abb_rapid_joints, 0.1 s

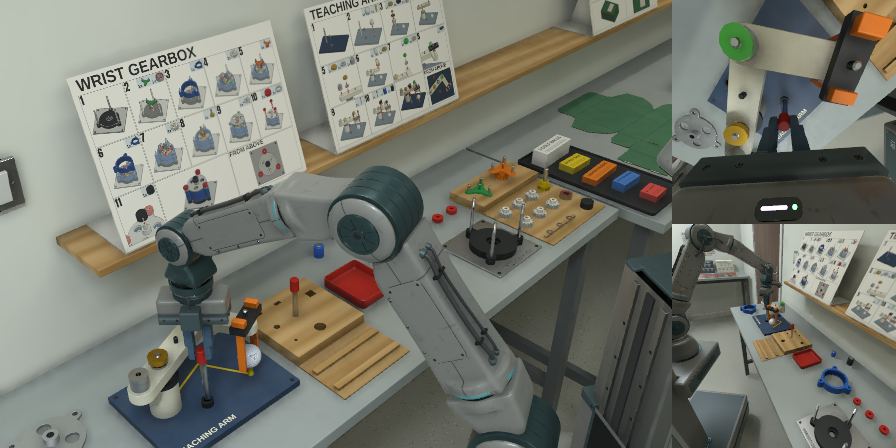R joints 36 28 -8 93 5 61 59, 455 -349 134, 0 2 -100, -97 25 1, 16. Torso joints 431. Base. Camera 474 632 989, -21 -82 -54, -97 25 0
MoveAbsJ [35.8,27.8,-8.2,92.6,5.1,61.0,59.0], vmax, fine, tool0;
g_MoveTo 16.4;
Set_torso [430.5];
Set_base [0.0,0.0,0.0];

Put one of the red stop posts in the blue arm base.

MoveAbsJ [35.8,27.7,-8.2,93.1,5.0,60.1,58.9], vmax, fine, tool0;
g_MoveTo 0.0;
